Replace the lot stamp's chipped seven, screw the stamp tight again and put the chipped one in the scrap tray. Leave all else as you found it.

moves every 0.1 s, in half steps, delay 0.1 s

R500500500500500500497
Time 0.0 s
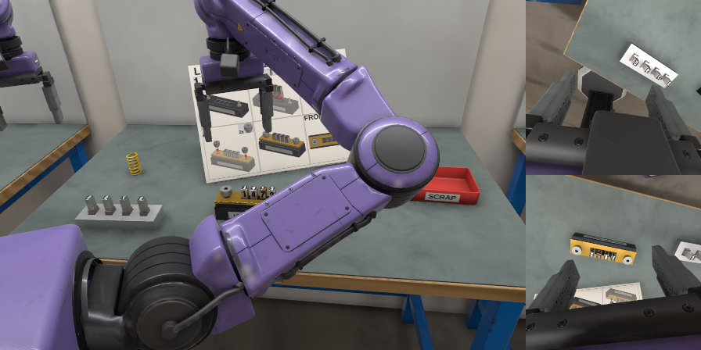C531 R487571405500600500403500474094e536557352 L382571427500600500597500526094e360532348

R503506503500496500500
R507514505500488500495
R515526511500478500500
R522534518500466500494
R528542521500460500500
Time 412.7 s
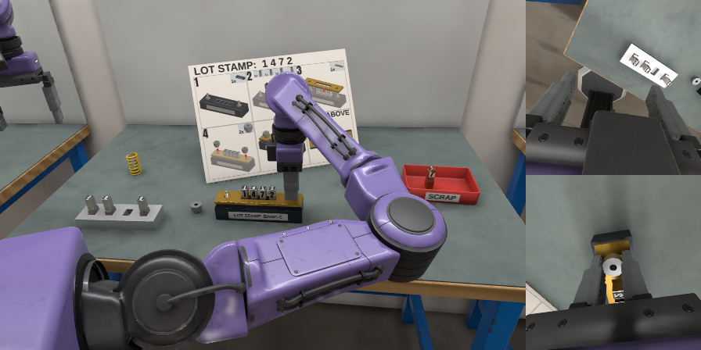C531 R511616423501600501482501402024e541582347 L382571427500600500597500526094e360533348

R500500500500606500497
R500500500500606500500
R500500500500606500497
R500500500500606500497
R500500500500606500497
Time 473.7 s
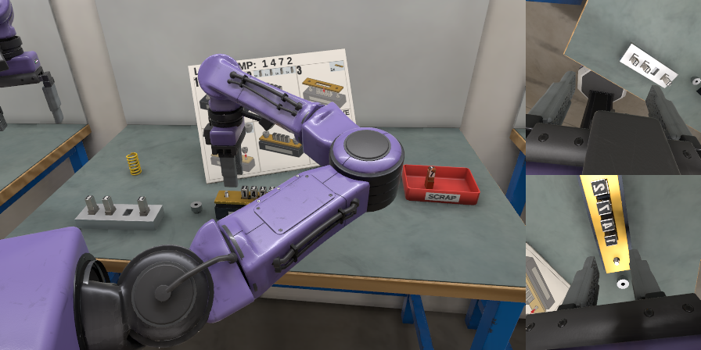C531 R479608427500600500488500401040e532566364 L382571427500600500597500526094e360533348

R457502504500458500500
R457502504500458500500e482496522
R460504505500458500500
R458504506498460501500
R458508506500460503500
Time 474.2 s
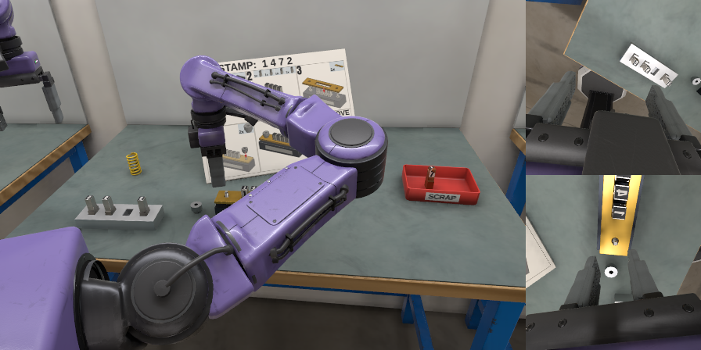C531 R471608429501600500518499402037e528564369 L383571427500600500597500526094e360533348

R457514504501458502500
R458524506501458502500
R457538504500458500500
R458552506500460500500
R463552505500466500500
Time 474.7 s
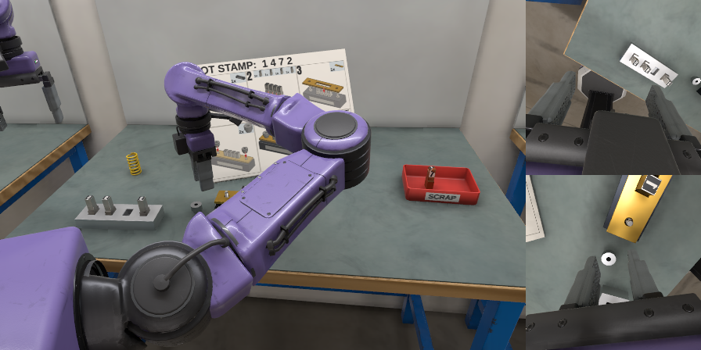C531 R462612430501600500545499411037e523564373 L383571427500600500597500526094e360533348

R471542503501474502500
R483526501501484502500
hold
hold
hold
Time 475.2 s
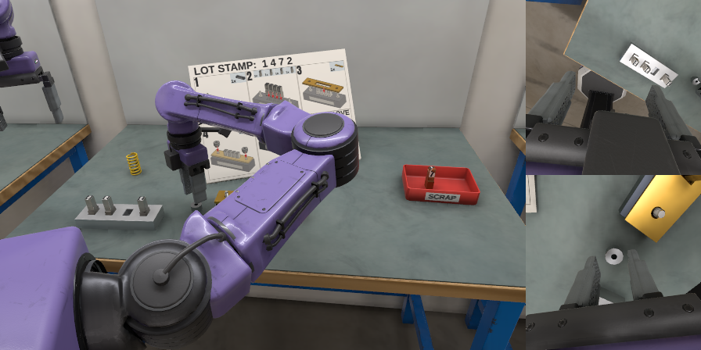C531 R457620431500600500560500420037e521565377 L382571427500600500597500526094e360533348

hold
R498506501
R498512501500500500503
R499522498
R497526497500500500494
R497530497
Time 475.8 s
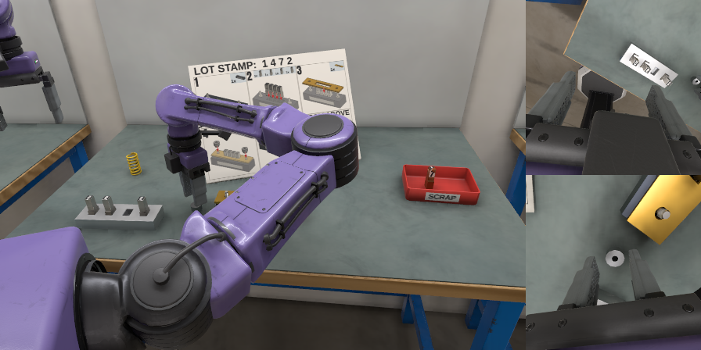C531 R456622431500600500561500420039e521566377 L382571427500600500597500526094e360533348

R499530498500498500500e503518503
R499526498
R499520498
R499512498
R500506500500500500503
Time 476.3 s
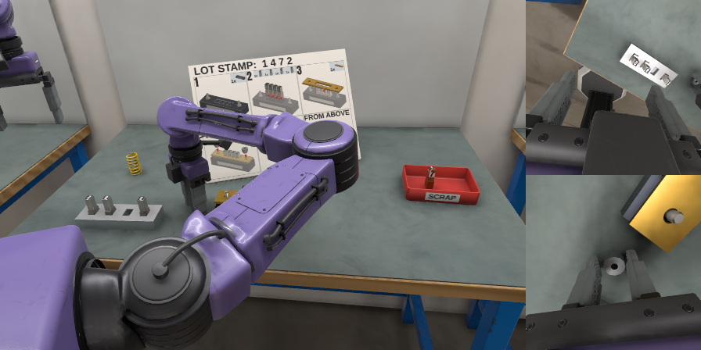C531 R456627430500600500561500421034e521568377 L383571427500600500597500526094e360533348

hold
R500500500500500500496
hold
R499500498500500500465
hold
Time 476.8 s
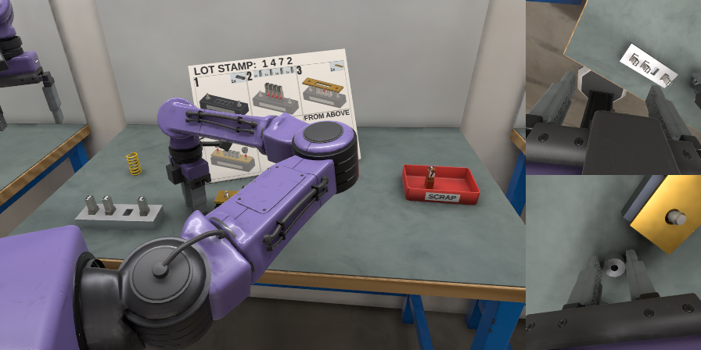C531 R456628430500600500561500421023e521569377 L383571427500600500597500526094e360533348

hold
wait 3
R500488500
R500476500
R501460502
R503450500
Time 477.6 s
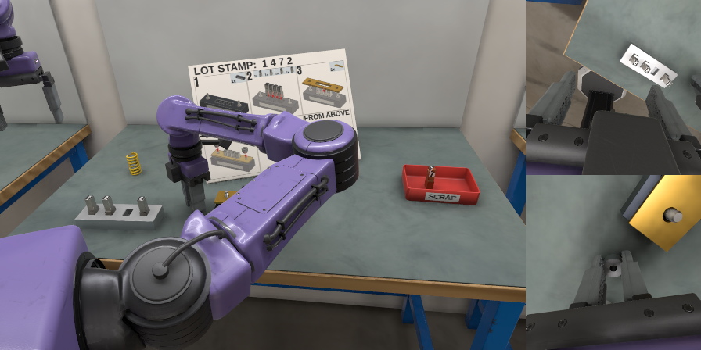C531 R456626430500600500561500421023e521568377 L383571427500600500597500526094e360533348

R504442499
R509438498
R517444499
R524452498
R537462498
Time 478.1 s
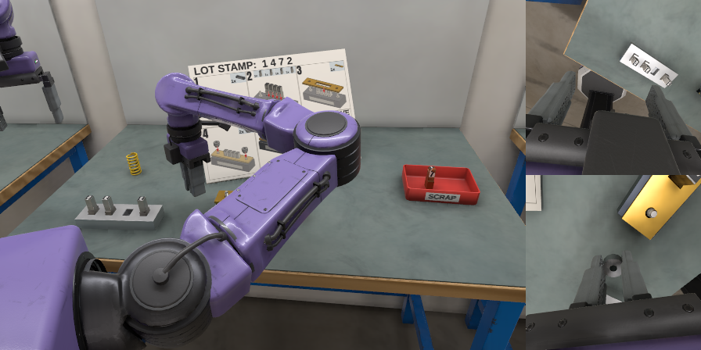C531 R458615430500600500561500421023e521564376 L382571427500600500597500526094e360533348

R547470495
R556478493
R560488492
R562498490
R558506491
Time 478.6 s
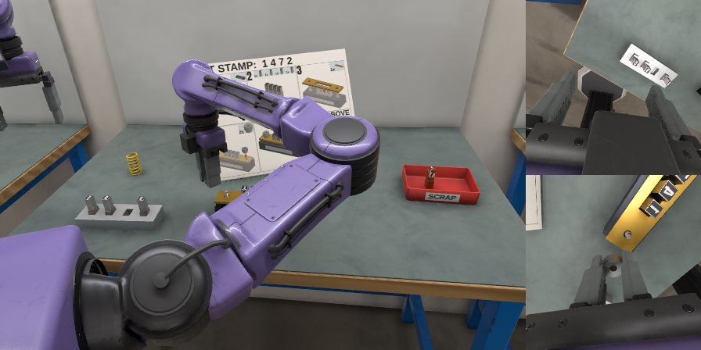C531 R468610429500600500561500421023e526565371 L383571427500600500597500526094e360533348

R542512494
R524514498
R510512500
hold
hold
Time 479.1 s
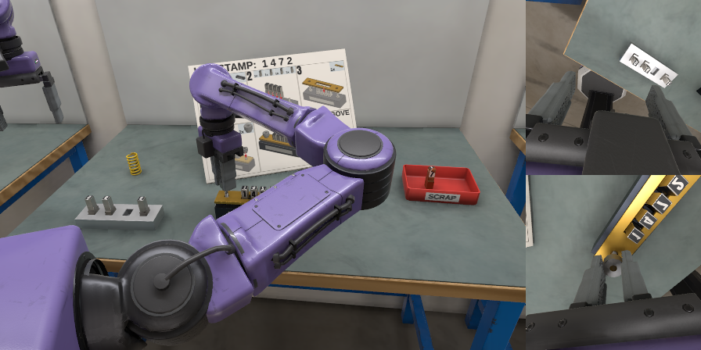C531 R475612428500600500561499421023e530568366 L383571427500600500597500526094e360533348

R499500498
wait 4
R499502498
R500504497501500502500
R500506497
R500506497
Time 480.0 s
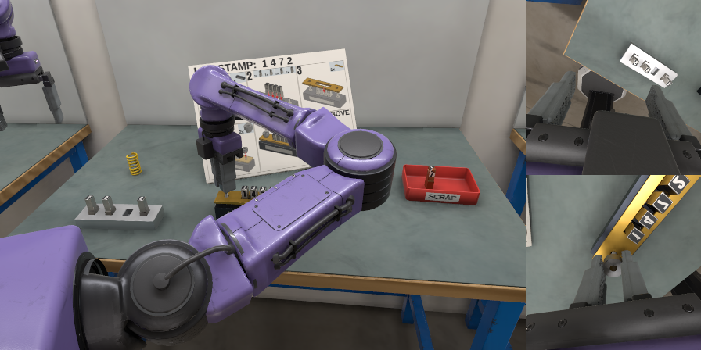C531 R475613428500600500561500421023e530568366 L383571427500600500597500526094e360533348

R499506498
R499506498
R499506498
R500506500
R499508498
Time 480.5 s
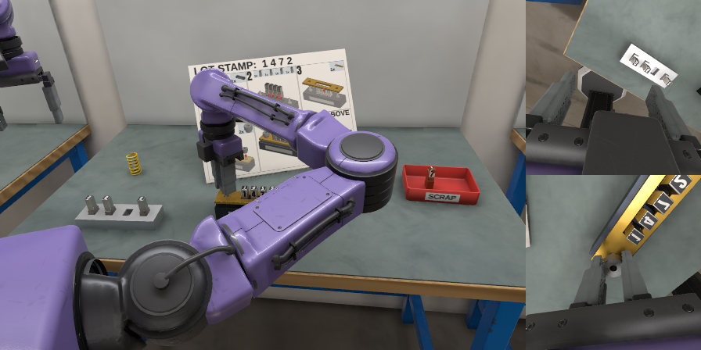C531 R475614428500600500561500421023e531568366 L383571427500600500597500526094e360533348

R499506498
R499506498
hold
R499506498
R499498498
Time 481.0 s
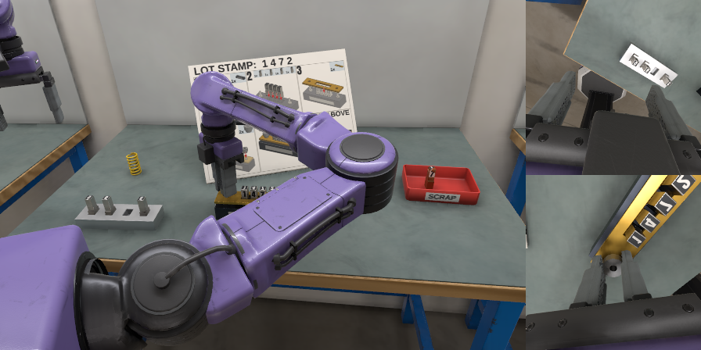C531 R475615428500600500561500421023e531569366 L383571427500600500597500526094e360533348

hold
hold
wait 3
R499498498500504500500
R499500498500518500500
R499502498500536500500
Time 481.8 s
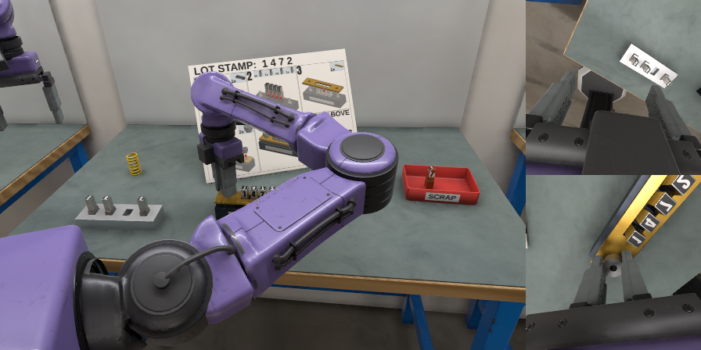C531 R475615428500600500561500421023e531569366 L383571427500600500597500526094e360533348

R499504498500560500500
R499506498500582500500
R499504498500600500500
R499504498500614500500
R499504498500622500500
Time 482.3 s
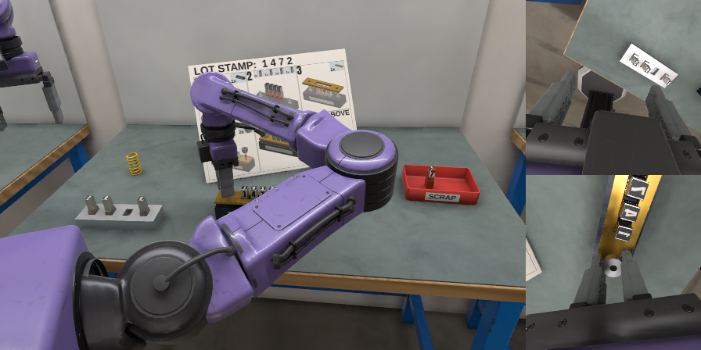C531 R475615428500600500531500405023e531568365 L383571427500600500597500526094e360533348

R499502498500624500500
R499502498500626500500
R499502498500626500500
R499502498500626500500
R499502498500626500500
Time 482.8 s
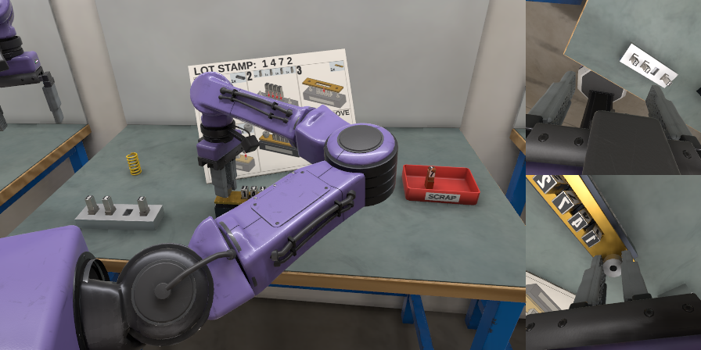C531 R475615427500600500442500418023e531565365 L383571427500600500597500526094e360533348

R499502498500624500500
R499502498500624500500
R499502498500626500500
R499504498500626500500
R499502498500626500500
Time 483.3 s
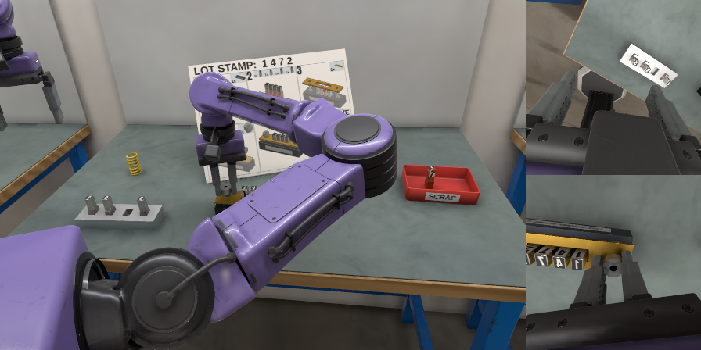C531 R475615427500600500400500492023e530561364 L383571427500600500597500526094e360533348

R499502498501624502500
R499502498501624502500
R499502498500622500500
R499502498501616502500
R499502498501608502500
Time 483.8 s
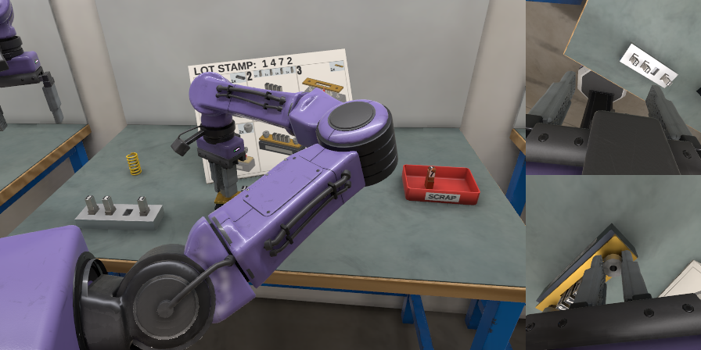C531 R475615427500600500430500571023e529556363 L383571427500600500597500526094e360533348

R499502498501592502500
R499502498500574500500
R499502498500546500500
hold
hold
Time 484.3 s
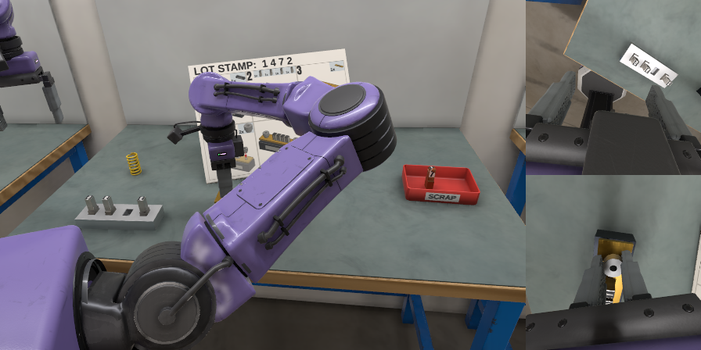C531 R474615427500600500483500599023e527550362 L383571427500600500597500526094e360533348

hold
hold
R499502498500500500506
hold
hold
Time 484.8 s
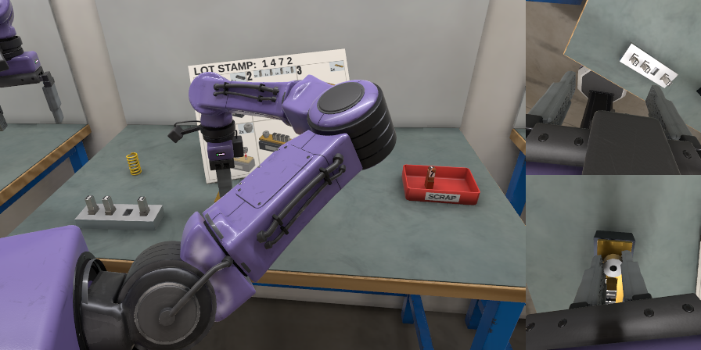C531 R474615427500600500487500599023e526550362 L383571427500600500597500526094e360533348

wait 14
R499502498501502502500
R499502498501514502500
R499502498500526500500
R499502498500536500500
R499502498500538500500
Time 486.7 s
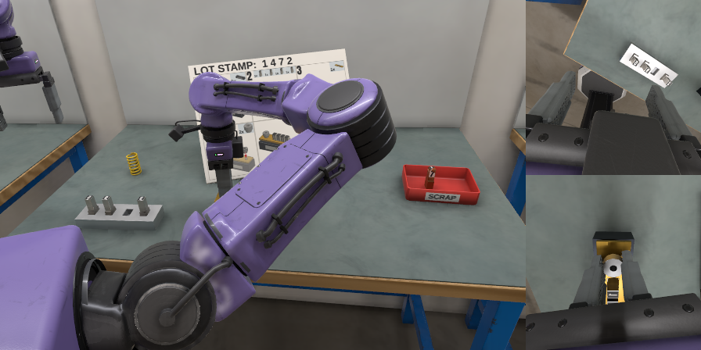C531 R474615427500600500496500600024e526549362 L383571427500600500597500526094e360533348

R499502498500540500500
R499502498500540500500
R499502498500542500500
R499502498500542500500
R499502498500542500500
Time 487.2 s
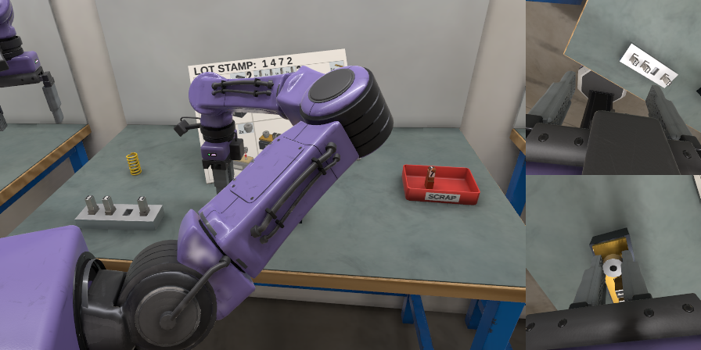C531 R474615427500600500524500597024e524545361 L383571427500600500597500526094e360533348

R499504498500540500500
R499504498500540500500
R499504498500542500500
R499504498498542501500
R499504498498542501500
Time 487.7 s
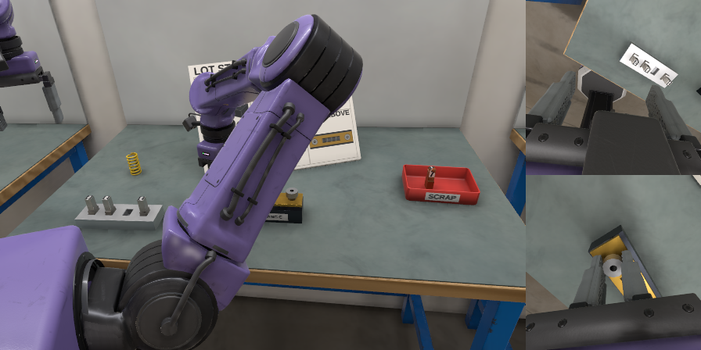C531 R474615428500600501551499586024e513530359 L383570427500600500597500526094e360533348

R497504500499542498500
R497504500499542498500
R497504500499542498500
R497504500500538500500
R497504500500526500500
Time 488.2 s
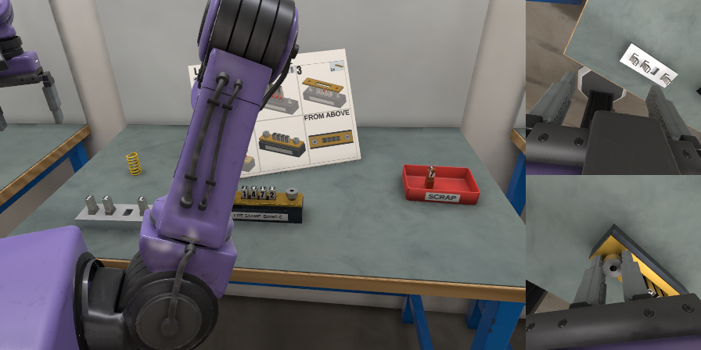C531 R474615428500600501574500568024e496520357 L383570427500600500597500526094e360533348

hold
hold
hold
hold
R500500500500500500515
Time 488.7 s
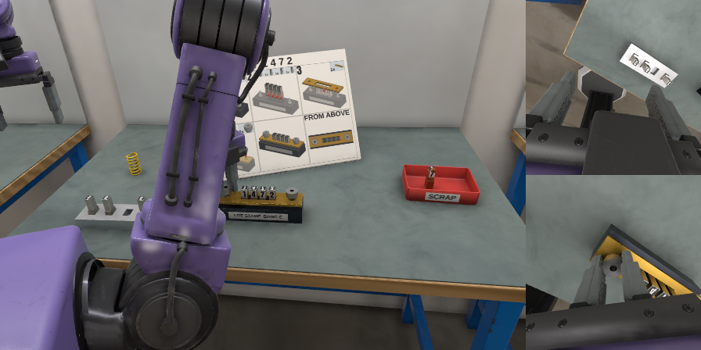C531 R474615428500600501579500561024e490517357 L383570427500600500597500526094e360533348

R498500501500500500514
hold
R500498500
hold
hold
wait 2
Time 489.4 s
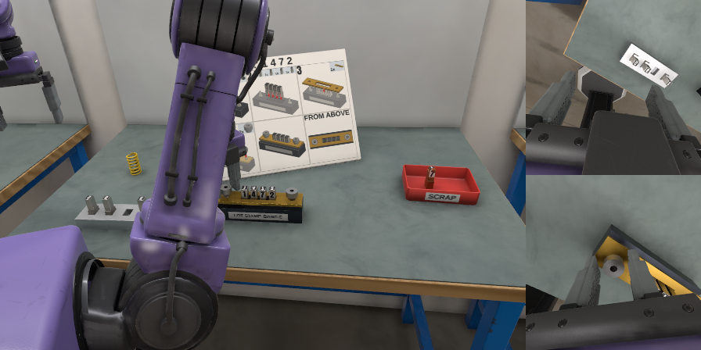C531 R474615428500600501579500561038e490517357 L382571427500600500597500526094e360533348

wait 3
R500500500500494500500
R500500500500472500500
R500500500500446500500
R500500500500428500500
R500500500500420500500
R502500499500418500500
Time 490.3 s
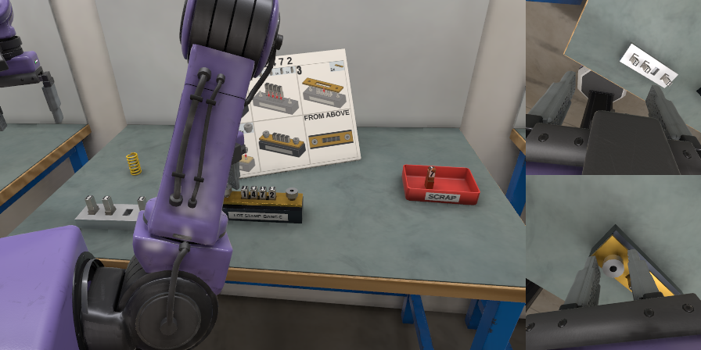C531 R474616428500600501563500577038e493518357 L382571427500600500597500526094e360533348

R499500498500418500500
R499500498500418500500
R499500498500418500500
R500500500500418500500
R500500500500418500500
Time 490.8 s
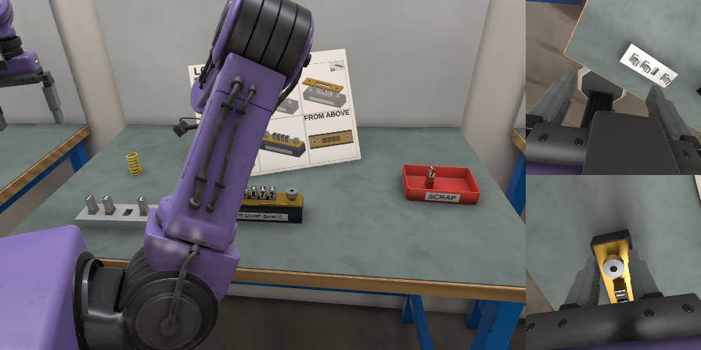C531 R474616427499600500511500599038e501522357 L383571427500600500597500526094e360533348

R500500500500418500500
R500500500500418500500
R500500500500418500500
R500500500500418500500
R502500499500418500500
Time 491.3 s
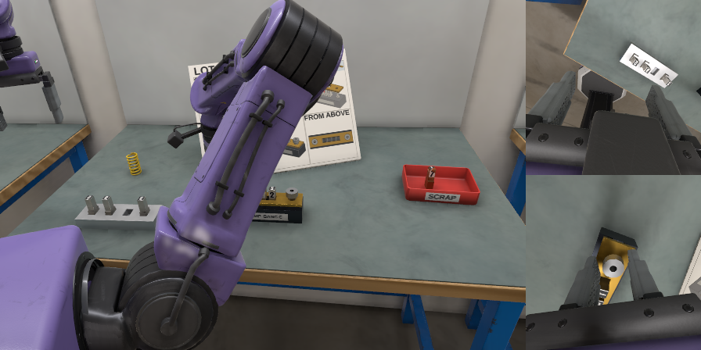C531 R474616427499600500454500589038e508527358 L383571427500600500597500526094e360533348

R502500499500418500500
R500500500500418500500
R500500500500418500500
R500500500502418499500
R499498498500418500500
